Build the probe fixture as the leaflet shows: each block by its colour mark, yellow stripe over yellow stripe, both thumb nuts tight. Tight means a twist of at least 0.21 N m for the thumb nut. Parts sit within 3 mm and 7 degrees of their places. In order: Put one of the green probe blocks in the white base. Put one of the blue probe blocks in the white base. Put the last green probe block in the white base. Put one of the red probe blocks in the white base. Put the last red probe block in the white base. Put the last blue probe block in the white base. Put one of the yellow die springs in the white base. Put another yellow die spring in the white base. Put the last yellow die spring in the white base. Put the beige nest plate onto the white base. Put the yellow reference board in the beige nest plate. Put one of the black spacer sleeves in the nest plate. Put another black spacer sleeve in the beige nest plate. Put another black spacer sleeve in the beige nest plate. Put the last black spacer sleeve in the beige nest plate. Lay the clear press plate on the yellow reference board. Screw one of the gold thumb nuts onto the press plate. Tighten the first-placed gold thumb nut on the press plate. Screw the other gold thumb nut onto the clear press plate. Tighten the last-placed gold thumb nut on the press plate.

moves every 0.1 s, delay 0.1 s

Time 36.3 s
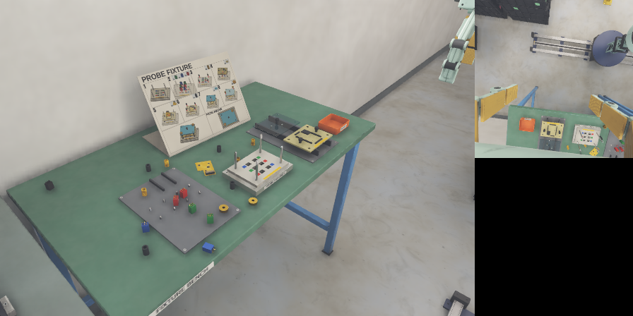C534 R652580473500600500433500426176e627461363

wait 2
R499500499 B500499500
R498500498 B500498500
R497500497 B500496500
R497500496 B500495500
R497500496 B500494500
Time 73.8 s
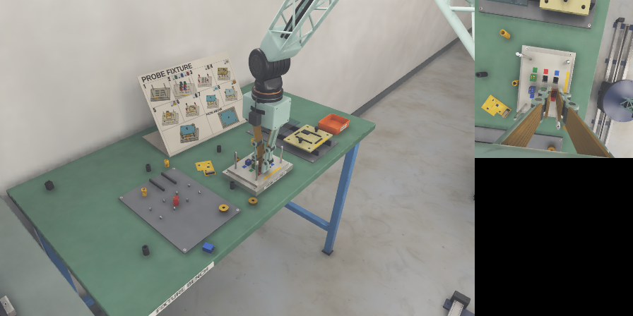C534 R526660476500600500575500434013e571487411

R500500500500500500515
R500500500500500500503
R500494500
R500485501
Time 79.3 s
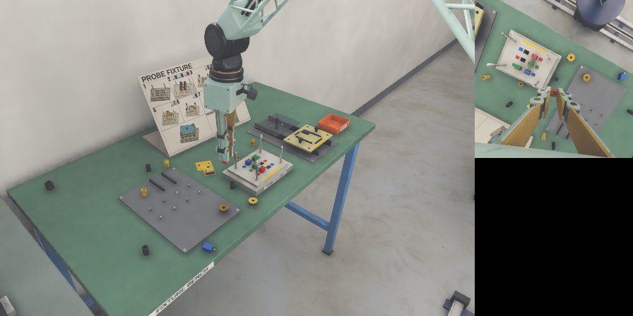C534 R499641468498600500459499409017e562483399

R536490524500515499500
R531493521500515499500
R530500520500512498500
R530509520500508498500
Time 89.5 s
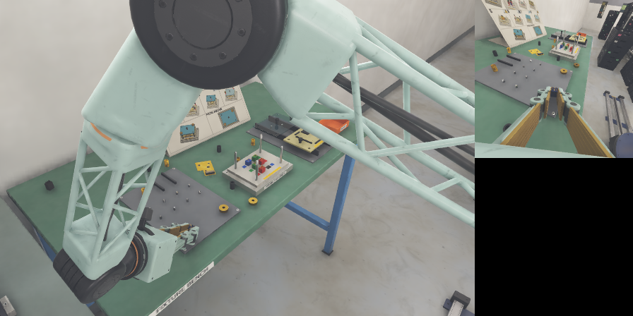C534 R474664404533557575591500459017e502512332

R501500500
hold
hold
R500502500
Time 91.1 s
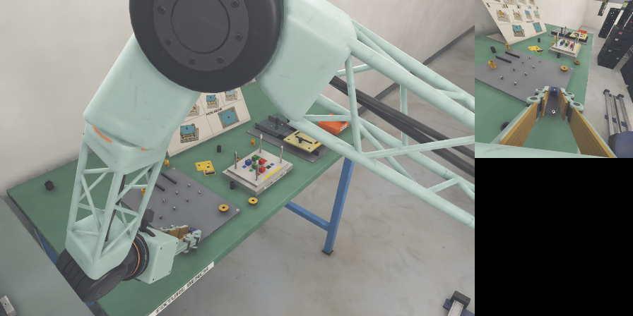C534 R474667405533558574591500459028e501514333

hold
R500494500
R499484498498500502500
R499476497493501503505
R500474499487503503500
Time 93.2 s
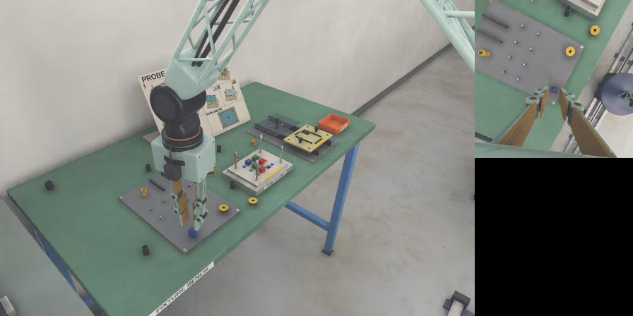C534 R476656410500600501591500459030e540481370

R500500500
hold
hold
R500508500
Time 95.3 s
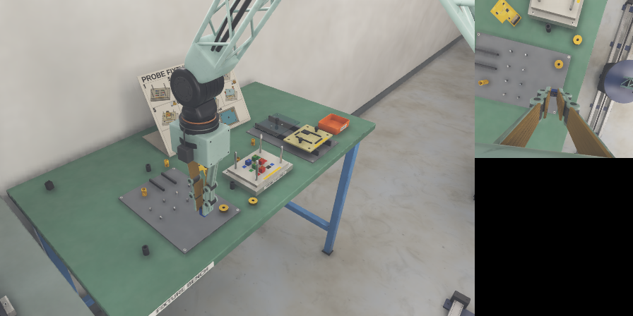C534 R485652421499600499577500436017e548477377

R531485539500530499500
R531485539500529499500
R531484540501529499500
R531485540501530498500
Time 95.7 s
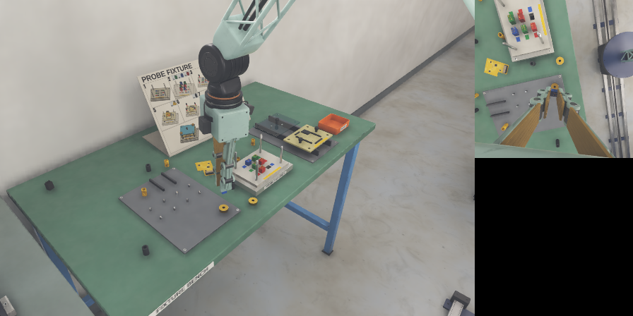C534 R498645438498600498541499409017e559474385

R531485540501530498500
R531485539501529498500
R531484539501529499500
R529485539501529499500
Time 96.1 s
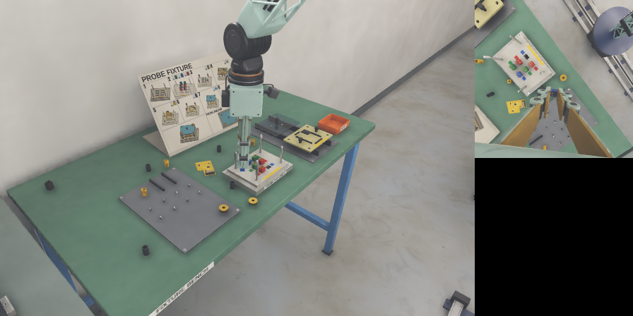C534 R512638455499600499497499400017e569472392

R526488534500529499500
R522491527501529498500
R518494522501529498500
R515499520501526499500
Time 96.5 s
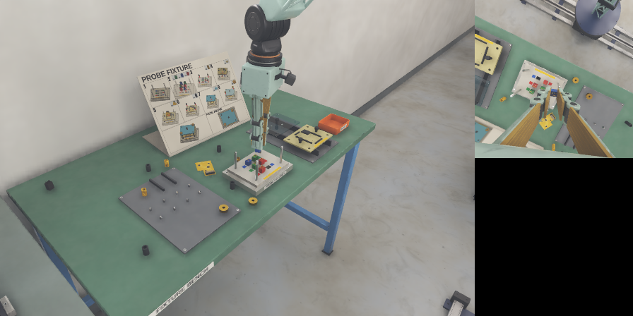C534 R523632470499600499454498411017e577472398

R517513523501515499500
R519527525
R513537518501501500500
R506540508
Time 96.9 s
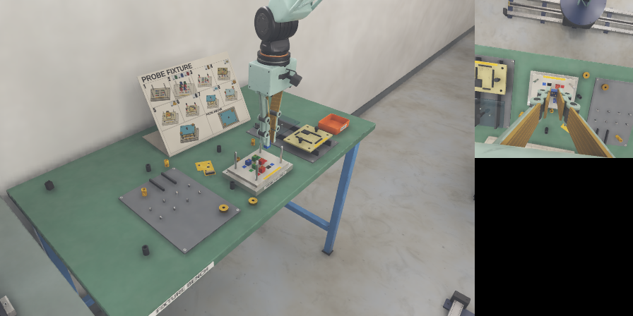C534 R530637480500600499434499425017e580477405

R501536501
R500528500
R500519499
R500513499
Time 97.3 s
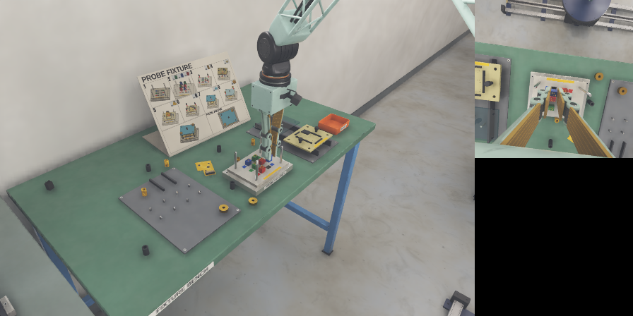C534 R532652482500600499433499426017e577485412

R500506499
hold
hold
hold
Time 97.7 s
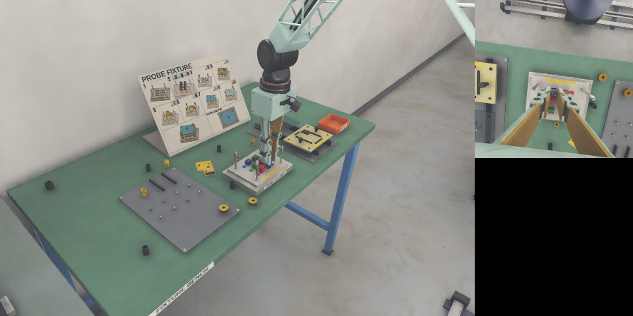C534 R532656482500600500433500426017e576486413

R500504500
R500508500
R500510500
R500509500500499500500
hold
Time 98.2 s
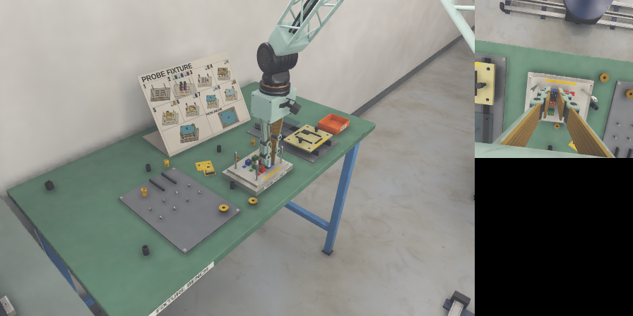C534 R532659482500600500433500426017e575488414

R500501500
hold
hold
R500500500500500500514
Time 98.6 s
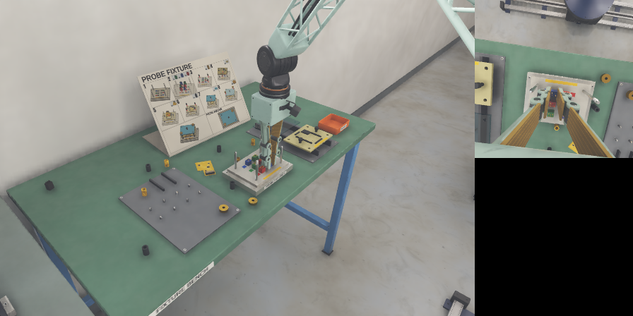C534 R532660482500600500434500425017e575488415

R500500500500500500503
R500498500
R500489500
R499478500
R496466500
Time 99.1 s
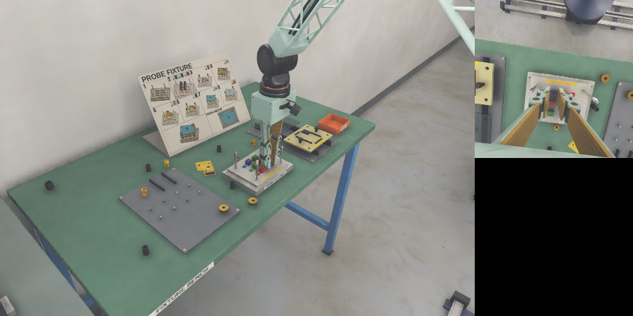C534 R532658482500600500434500425020e575487414

R491460501
R478464502
R464474504499500500509
R454490506
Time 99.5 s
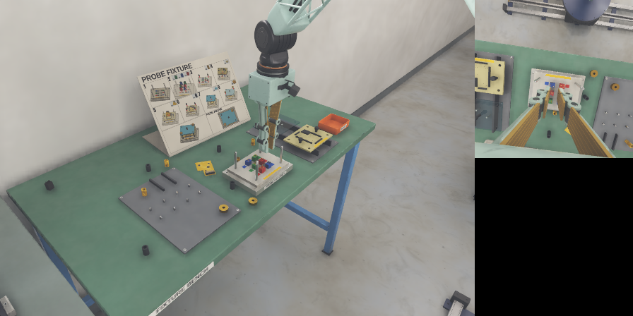C534 R528642483499600501434500425020e577480408

R451501506
R449509506
R449510505
R449510505
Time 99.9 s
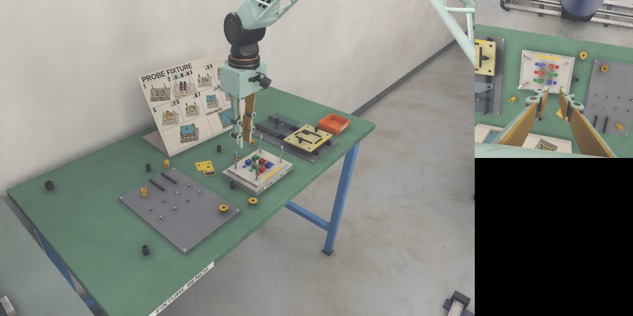C534 R510640485500600499434500425029e566489409

R449511506501500501500
R449511506
R449511506
R449511506
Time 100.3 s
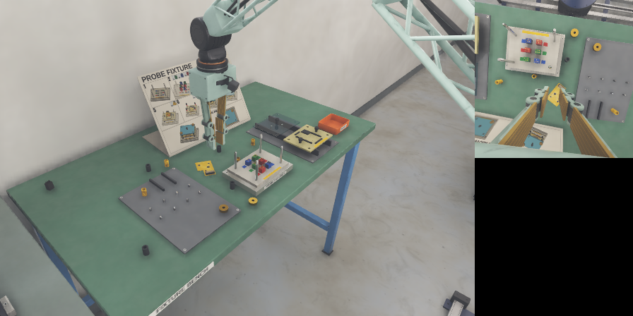C534 R485644487501600499433500425029e552502411

R448512506
R449511506
R450511506
R454511505
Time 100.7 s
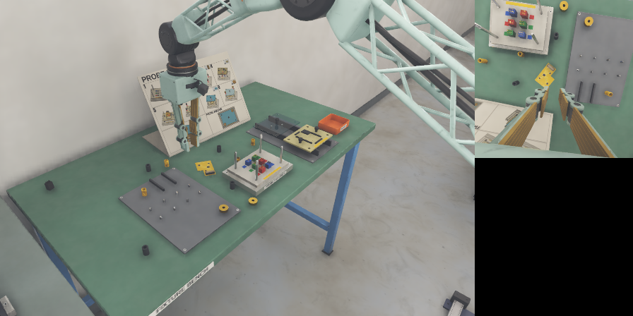C534 R464648490502600499434500425029e539520413

R459512504
R469515503
R480519503
R490517502
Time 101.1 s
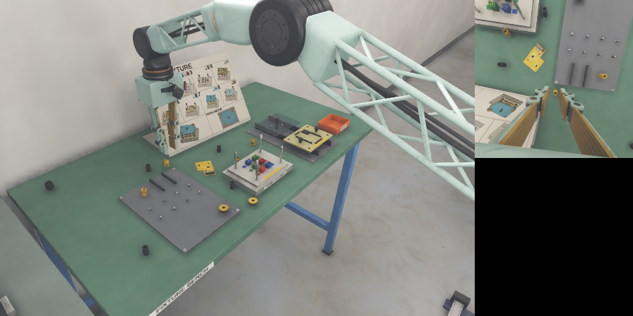C534 R447653491502600499434500425029e529539414

R496513501
R499506500
hold
hold
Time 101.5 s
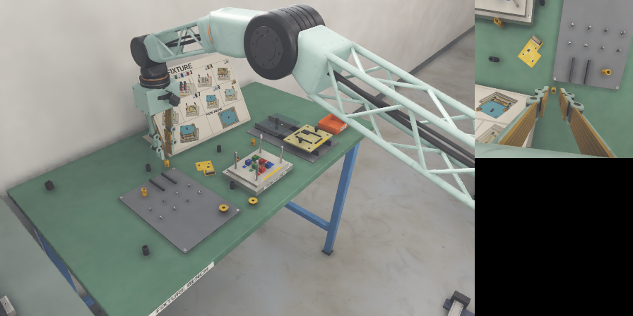C534 R444658492500600499434500425029e528544414

hold
R500507500
R500514500
R500517501
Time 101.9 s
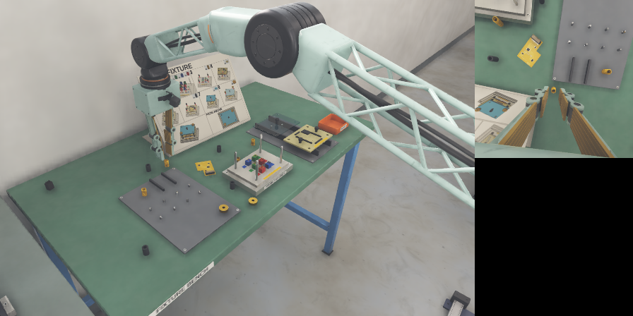C534 R444658492500600500434500425029e528544414

R500514501
R500510500
R500507500501501500480
R500504500
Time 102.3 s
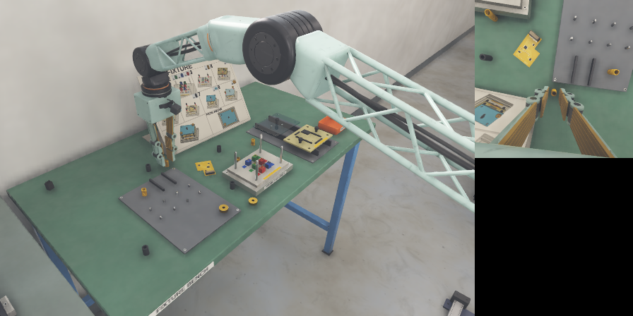C534 R444665492500600500434500425029e527547415

R499501500500500500500
hold
R500500500
hold
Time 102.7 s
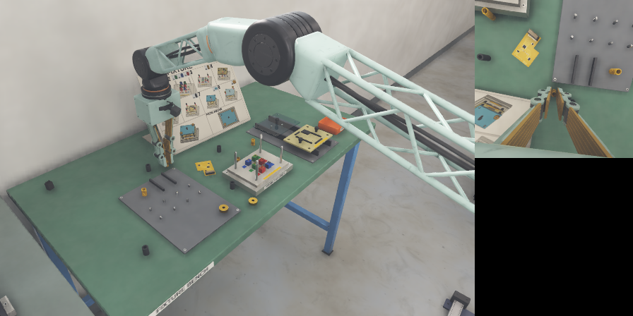C534 R444666492500600500433500426015e527548415

hold
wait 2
R501490500
R505479499
R515471496
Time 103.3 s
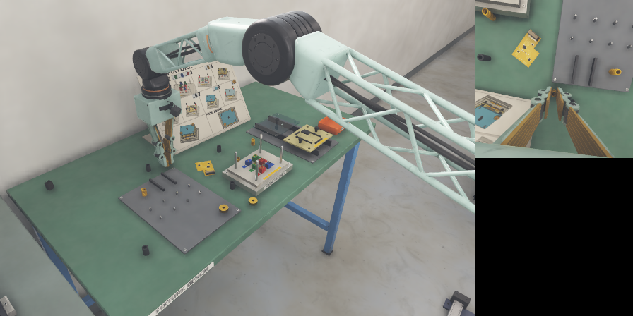C534 R444665492500600500433500426015e527546415

R526472494
R537476492
R543481491
R546485491
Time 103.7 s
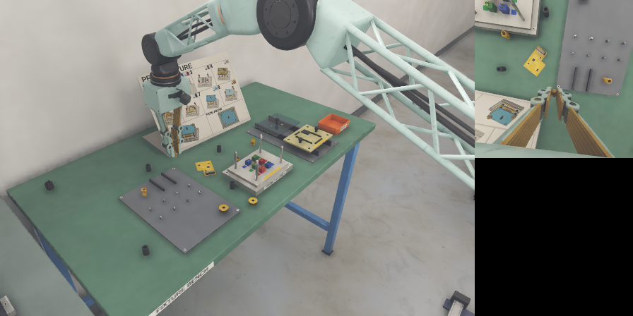C534 R454654489499600501433500426015e534527412

R546485490
R546484490
R546485491
R546485491
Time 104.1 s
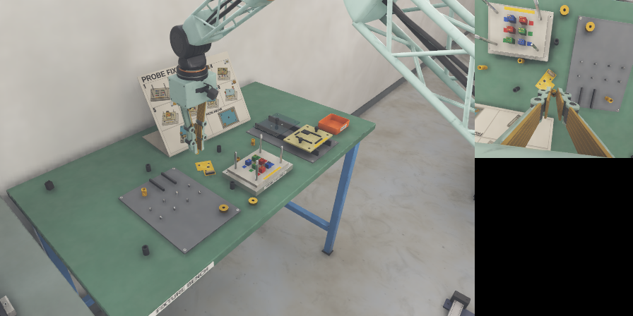C534 R474647485498600501433500426015e547506409

R545486491
R541487491
R536489493
R529492494
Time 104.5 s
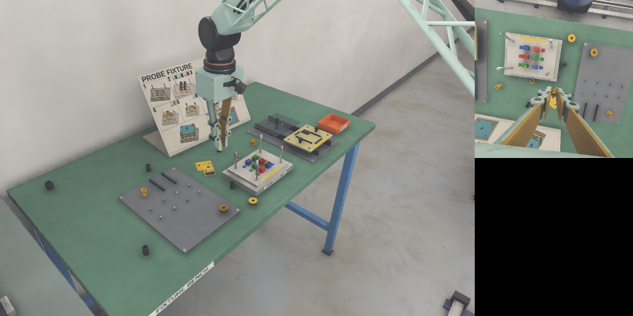C534 R494641481498600501433500426015e559491406

R523495495
R514501498
R506505500
R501505500
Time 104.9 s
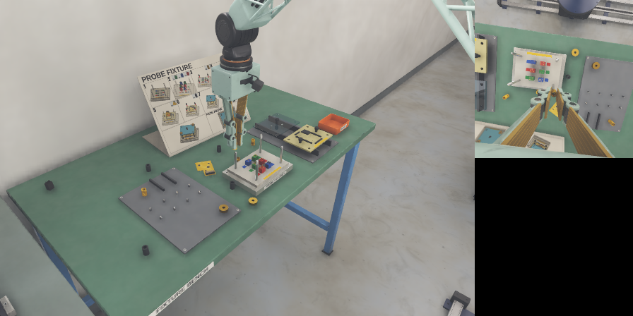C534 R504639479499600500433500426015e565485405

hold
R500500500
hold
R500501500
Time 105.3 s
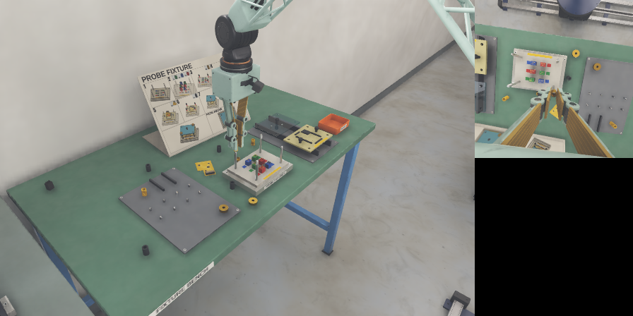C534 R504640479500600500433500426015e564486405

R500504500
R500509501
R500512501
R500512501
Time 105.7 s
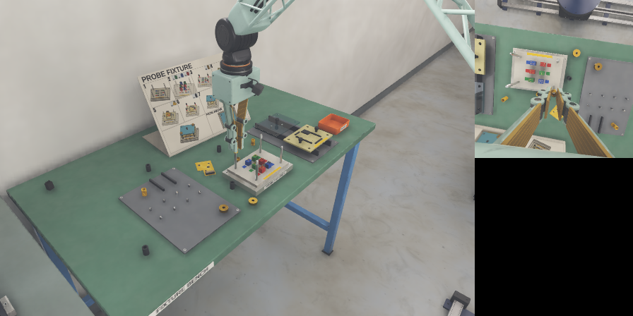C534 R504643479500600500433500426015e564487406

R500516500501500501500
R500521500
R500525500
R500526500
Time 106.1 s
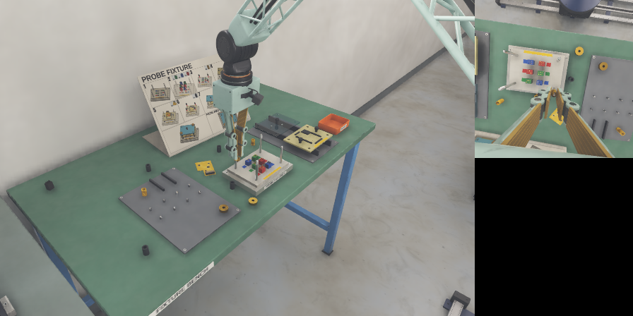C534 R504651480500600500433500426015e562491408

R500520500
R500512500
R500505500
hold
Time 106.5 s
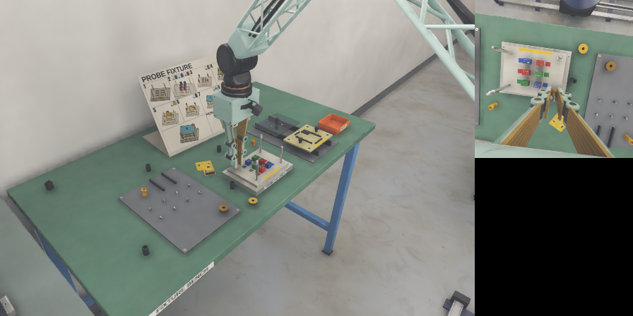C534 R504658480500600500433500426015e560495411

hold
hold
R500500500500500500514
R500500500500500500509
hold
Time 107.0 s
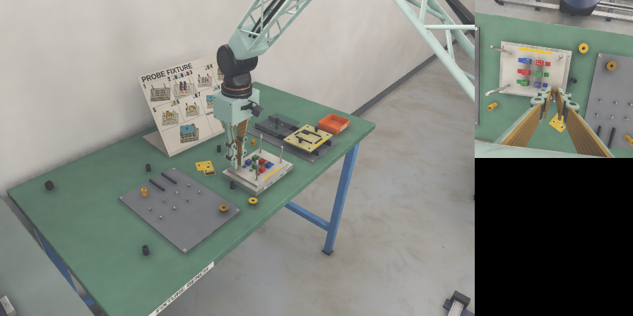C534 R504659480500600500433500426017e560495411

hold
hold
hold
R500498500
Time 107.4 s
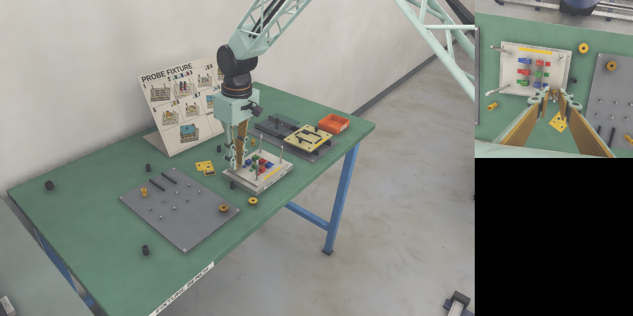C534 R504659480499600500433500426024e560495411

R500489500
R500477500
R500464500
R498458499
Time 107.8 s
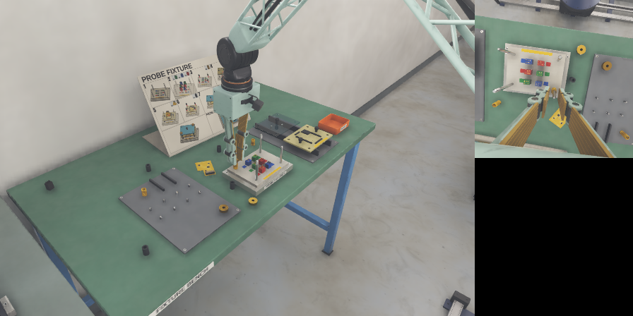C534 R504654480499600501433500426024e561492409

R487462495
R474472490499500500505
R462492485
R456506483
